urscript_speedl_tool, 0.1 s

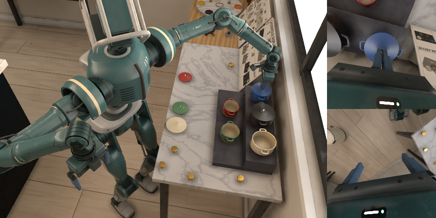R -223 836 459, 0 100 0, 63 0 78, 110. L 525 1046 1079, 0 100 0, 18 0 98, 5. Base. Camera 1216, 1 75 66, 100 -1 0

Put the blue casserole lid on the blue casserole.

speedl(in_tool([0.000, 0.000, 0.000, 0.00, 0.00, 0.00]), a=5) # right
rq_move(0) # right
speedl(in_tool([0.000, 0.009, 0.012, 0.00, 0.00, 0.00]), a=5) # left
rq_move(200) # left
set_base([0.000, 0.000, 0.00])
